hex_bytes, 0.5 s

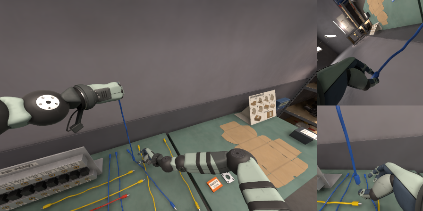R -116 620 334, -81 59 -9, -12 0 99, 25, tips 13 14 105, 13 65 105, 5 36 63, -9 34 55. L -154 176 351, -15 22 96, -99 1 -15, 2, tips 14 -28 104, 14 -49 106, 5 -38 53, -9 -37 47. Base. Camera 1595, 0 58 82, 100 0 0

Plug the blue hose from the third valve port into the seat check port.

8C580B8F381B7E27F5D3580284C7F28027B67F38007FD7FA800800800800800800800800800FFF800800800800800800800800800800800800800800800
